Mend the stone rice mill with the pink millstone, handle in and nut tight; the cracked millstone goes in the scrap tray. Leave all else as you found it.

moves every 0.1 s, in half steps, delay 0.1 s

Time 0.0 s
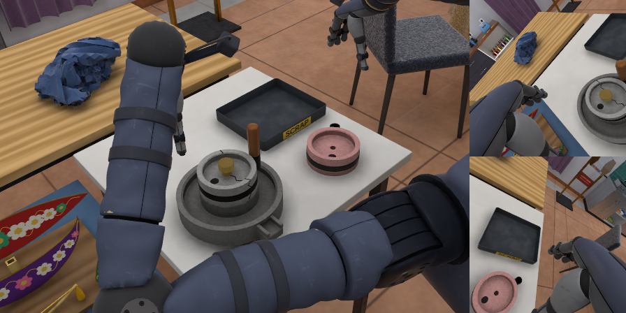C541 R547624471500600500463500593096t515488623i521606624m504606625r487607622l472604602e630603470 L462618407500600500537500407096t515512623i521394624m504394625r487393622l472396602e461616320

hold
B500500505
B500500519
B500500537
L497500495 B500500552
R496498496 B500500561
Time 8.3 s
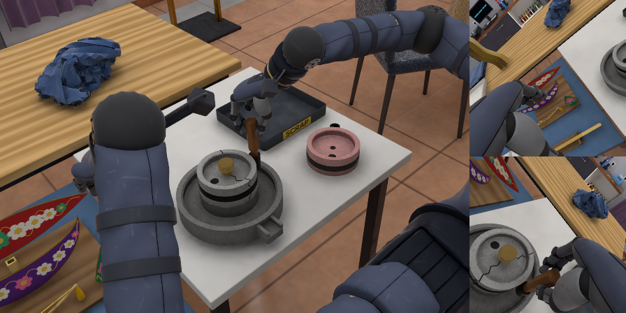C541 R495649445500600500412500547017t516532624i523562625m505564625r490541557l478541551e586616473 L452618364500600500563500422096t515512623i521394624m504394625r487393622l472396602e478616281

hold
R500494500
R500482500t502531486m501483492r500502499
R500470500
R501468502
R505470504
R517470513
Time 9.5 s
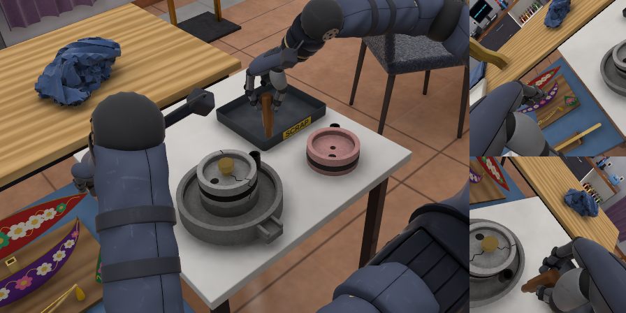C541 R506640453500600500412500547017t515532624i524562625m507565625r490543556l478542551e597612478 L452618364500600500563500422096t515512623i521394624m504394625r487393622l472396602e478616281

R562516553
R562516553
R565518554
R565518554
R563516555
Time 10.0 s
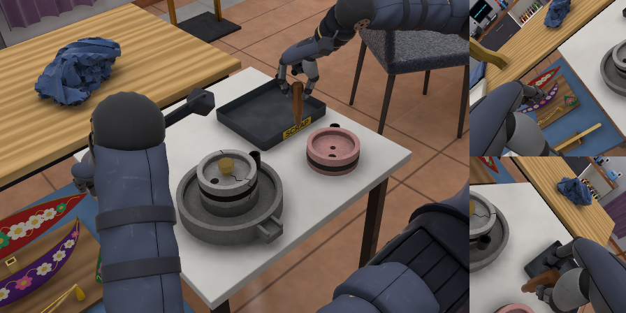C541 R523644468500600500412500547017t515532624i524562625m507565625r490543556l478542551e618617484 L452618364500600500563500422096t515512623i521394624m504394625r487393622l472396602e478616281

R562518553
R562518550
R561526549
R554542544
R541552535
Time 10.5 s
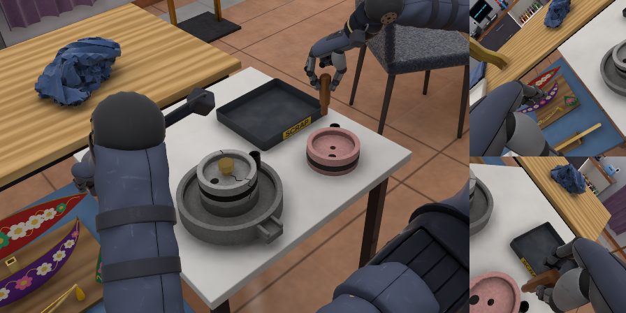C541 R540650483500600500412500547017t515532624i524562625m507565625r490543556l478542551e638623485 L452618364500600500563500422096t515512623i521394624m504394625r487393622l472396602e478616281

R527546523
R513532513
R505514504
hold
hold
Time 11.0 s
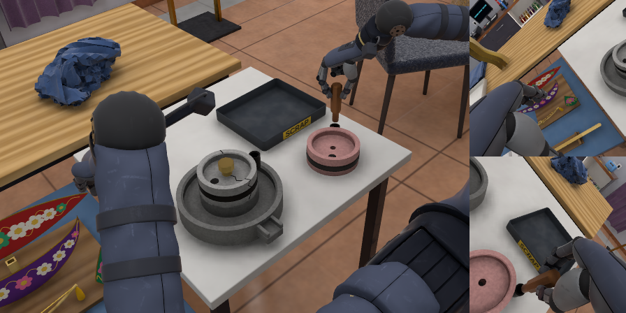C541 R546660489500600500412500547017t515532624i524562625m507565625r490543556l478542551e647628484 L452618365500600500563500422096t515512623i521394624m504394625r487393622l472396602e478616281

R499506498
R500514496
R500518496
R501518497
R500518500
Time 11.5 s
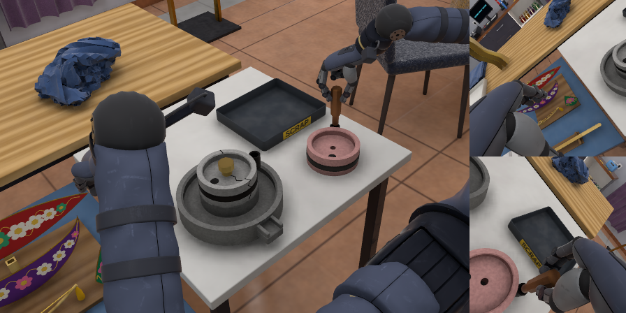C541 R546662488500600500412500547017t515532624i524562625m507565625r490543556l478542551e647629484 L452618364500600500563500422096t515512623i521394624m504394625r487393622l472396602e478616281

R500516500t504532486
R500510500
hold
hold
hold
R500506500
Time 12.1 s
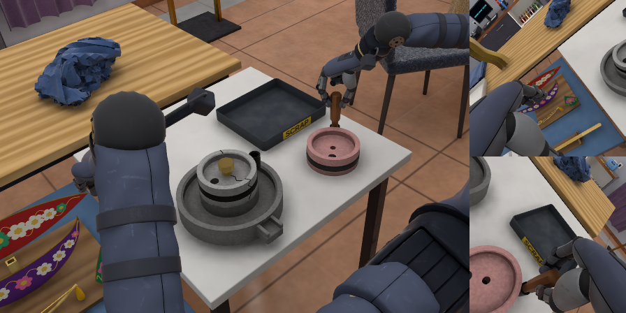C541 R546666488500600500412500547017t515532624i524562625m507565625r490543556l478542551e647630484 L452618364500600500563500422096t515512623i521394624m504394625r487393622l472396602e478616281

R500512500
R500514500
R500514500
R500514500
R500514500
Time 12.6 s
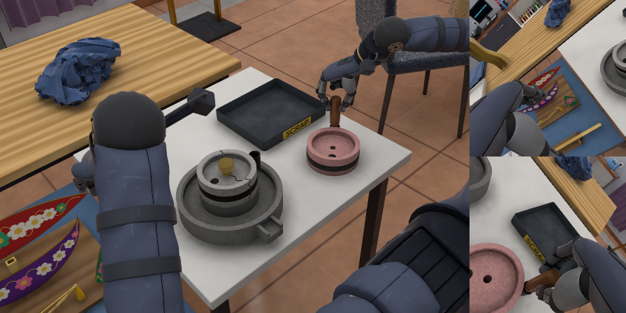C541 R546669488500600500412500547017t515532624i524562625m507565625r490543556l478542551e647631484 L452618364500600500563500422096t515512623i521394624m504394625r487393622l472396602e478616281

R500514500
R500514500
R500512500t504534485i497484494m499481491
R500512500t505538481i497481493m499479490
Rt506542477i497479491m498477488
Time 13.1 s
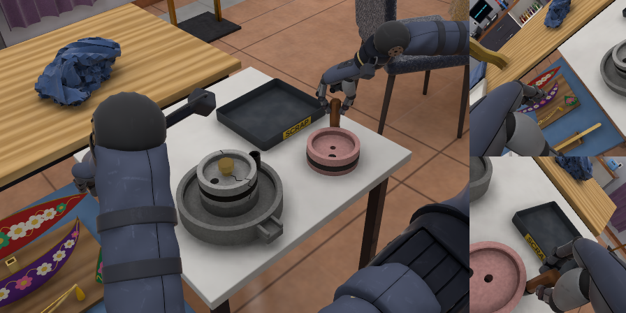C541 R546671488500600501412499547017t515532624i523562625m507564625r490543556l478542551e648632484 L453618364500600500563500422096t515512623i521394624m504394625r487393622l472396602e478616281

Rt506544475i497478490m497476487
Rm495477488
R500506500i494481491
R500502500
R499496503t510544474i494483492m494476487
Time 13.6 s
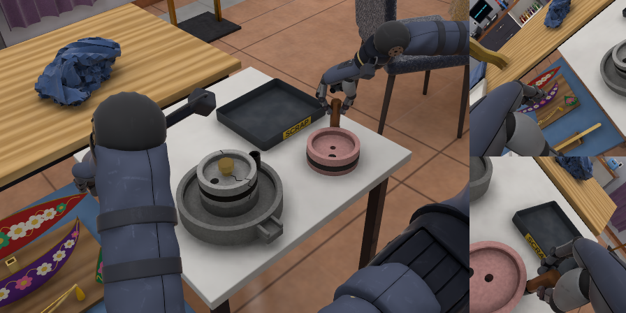C541 R546671488500600500412500547016t512531624i524559624m511565625r490543556l478542551e648632484 L453618364500600500563500422096t515512623i521394624m504394625r487393622l472396602e478616281

R499492503
Rt512542477i499483493m496476488
Ri499481492m498476487
Rt504534483i499483493m500479489
Rt496522488i498492496m502485493
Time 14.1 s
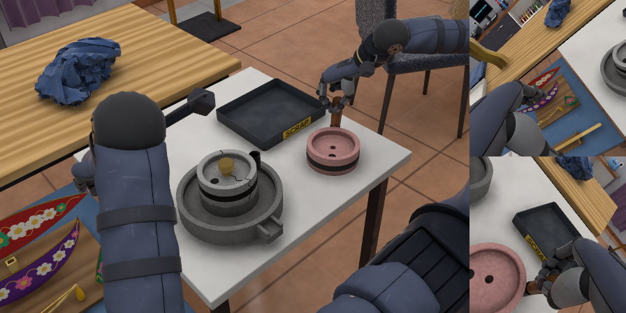C541 R546670488500600500412500547000t524548618i523556623m505554620r490543556l478542551e647632484 L452618364500600500563500422096t515512623i521394624m504394625r487393622l472396602e478616281

Rt496512494i498490496m500501502
R504498500t497515492i498487495m500500502
R501490494t498518488i498484493m500497499
R496480490t499522485i498482492m500494496
R495466489t499519488i498483493m500495497
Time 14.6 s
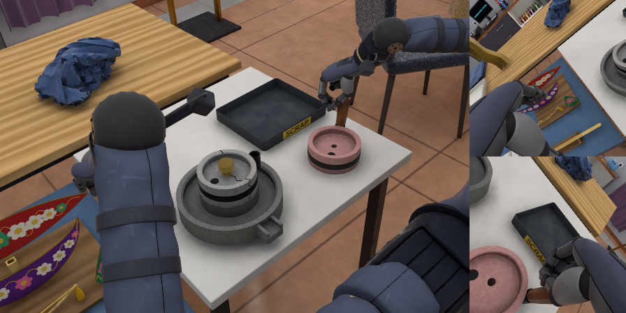C541 R546668487500600500412500547000t521552617i522559624m506549619r490543556l478542551e647631484 L452618364500600500563500422096t515512623i521394624m504394625r487393622l472396602e478616281

R496454490t500522487i497479492m499492497
R496450490t501523485i496477491
R494452490t501524484i497475489m499494498
R488452489t502525483i497474488m499494498
R484454486t495488508i500496501m501508509r500497511l501497509
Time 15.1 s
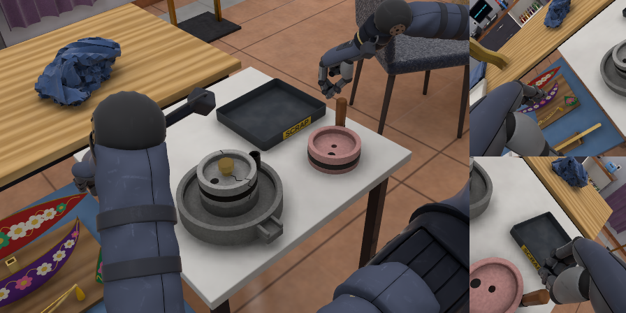C541 R544656485500600500412500547000t520554617i524558625m505541616r490543556l478542551e644627484 L452618365500600500563500422096t515512623i521394624m504394625r487393622l472396602e478616281

R483456485t495488507i499496500
R483456487t496490506i499493500m501509507r500498508
R485466488t498504498i498490497m500499500l500500501
R490478492t501523488i496482493m499491494r500500497l500500498
R495488496t503534478i494477488m498486490
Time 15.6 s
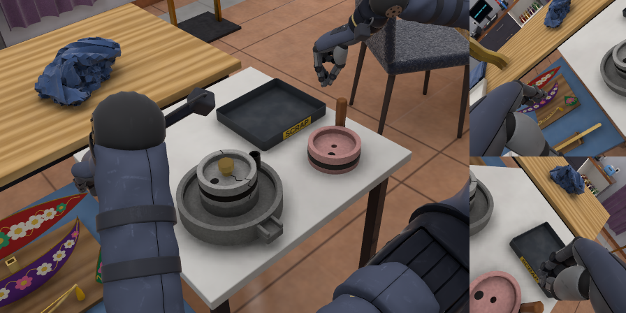C541 R540645481500600500412500547000t517548623i525555626m506545623r490540566l479539559e637622485 L452618364500600500563500422096t515512623i521394624m504394625r487393622l472396602e478616281

Rt505538472i492475486m498484488r500500497l501500497
Rt506534475m499489492r500500497
Rt507531476i494478488r500500497l501501498
Rt506530477r500500497l500500498
Ri494481490r500500497l500500498 Lr500502500
Rt507529478l500500498 Li501500500m501500500r500520501l501508504
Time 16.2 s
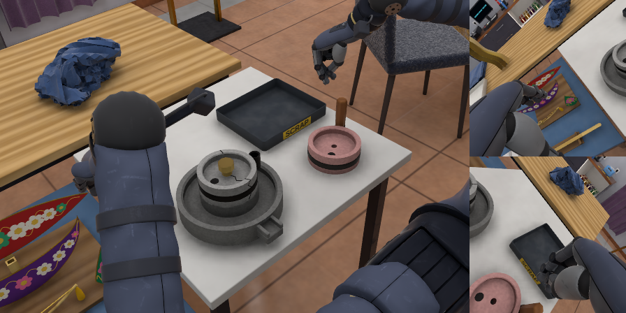C541 R539644481500600500412500547000t515556619i523549624m505540619r490540560l479540555e636621485 L452618364500600500563500422096t515512623i521394624m504394625r487393622l472396602e478616281

Rr500501498l500501498 Li502500500m502500500r501551487l503537506
Rm499491494r500501498 Li502500500r502562457l507561486
Rt506528479i494482490l500501499 Lr502541448l506553460
Rr499501499l500501499 Lr502514463l504526456
Ri494482490 Lr501501487l500503474
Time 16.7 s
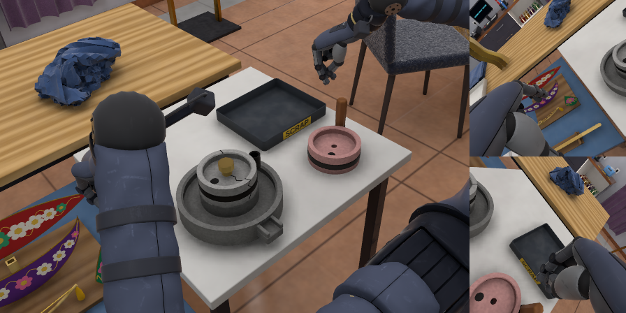C541 R539644481500600500412500547000t515556619i524549624m505540619r490541557l479540552e636621485 L452618364500600500563500422096t515512623i523394624m506394625r489459583l478458589e478616281

Rr500502499l500501499 Ll500500492
Rt506528479i494483490 Lr500500496l501499495
Rr500501499
Lr500500498l500499497
Rt506529478i494482490m499490494 Lr500500499l500500499
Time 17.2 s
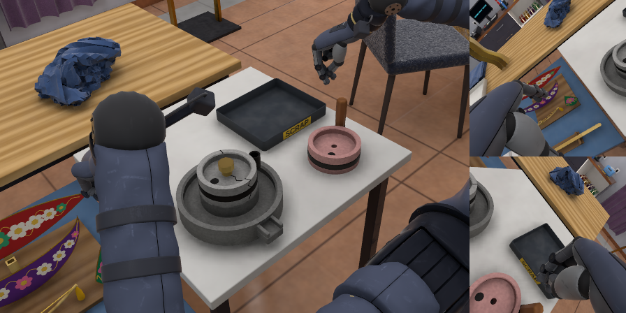C541 R539644481500600500412500547000t515556619i524548623m505540619r490543556l478542551e636621485 L452618364500600500563500422096t515512623i523394624m506394625r490460567l479461560e478616281

L500502500
Rm499490493 L498506501501502497500
Rt506527480i495483491m499491494 L497510502501506494500
L496516505501510494500
Rt506528479i495483490 L497522507502512492500
Ri495482490m499491494 L496526509504514491500
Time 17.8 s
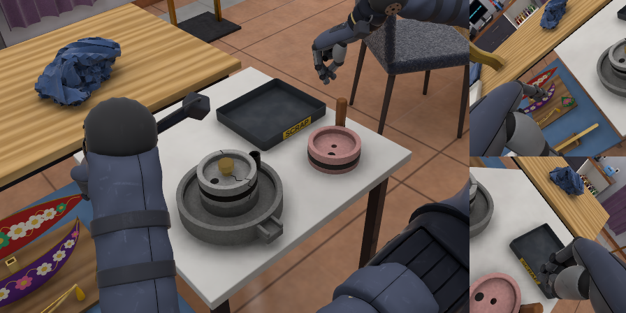C541 R539644481500600500412500547000t515556619i523549624m505540619r490543556l478542551e636621485 L452620365503600501560499420096t515512623i523394624m506394625r490460566l479461559e477619282

Rt507529478i495481489 L497530514504518491500
L498534520504522488500
Ri495482490 L500536526506524487500
Rm499490493 L502538534507528489500e500498500
L507538541508532490500e472556539
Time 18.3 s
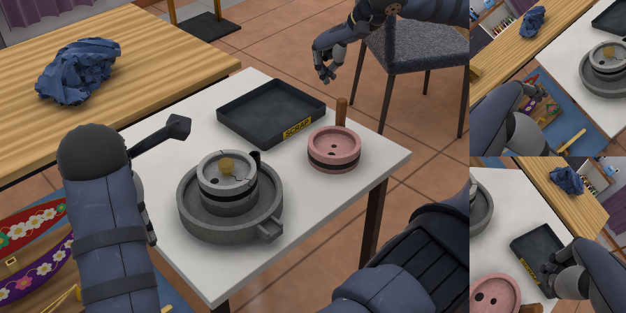C541 R539644481500600500412500547000t515556619i523548623m505540619r490543556l478542551e636621485 L452628370514599503544497410096t515512623i523394624m506394625r490460566l479461559e476623283

L511538547510534489500e463582561
L520540570512544490500e458576576
L525542586511550491500e462546576
L528534579510544494500e473522562
L534526573512540497500e477512554
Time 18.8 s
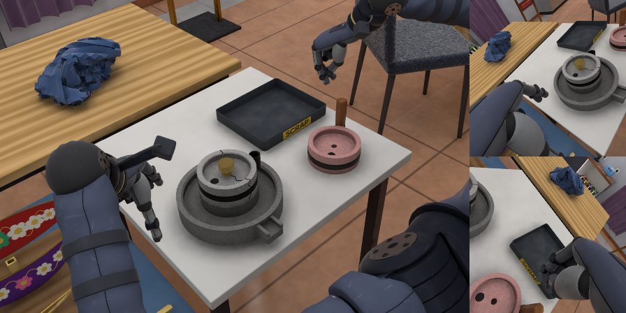C541 R539644481500600500412500547000t515556619i523548624m505539619r490543556l478542551e636621485 L455639384524597505512502401096t515512623i523394624m506394625r490460566l479461559e469635296

L539522573512542500500e478506559
L540518574510542501500e478498566
L541516576508540502500e481488564
L544514574509540506500e484482564
L544510569510538508500e487478562
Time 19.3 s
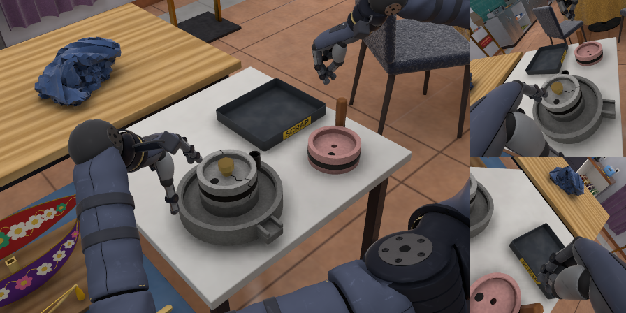C541 R539644481500600500412500547000t515556619i523548624m505539619r490543556l478542551e636621485 L465645404527596503473511404096t515512623i523394624m506394625r490460566l479461559e462636313

L542510563508536509500e489470561
L538508556505532511500e491464557
L535506551505530511500e495462555
Re500498500 L529504546503528512500e498460549
L524504539503524512500e502458544
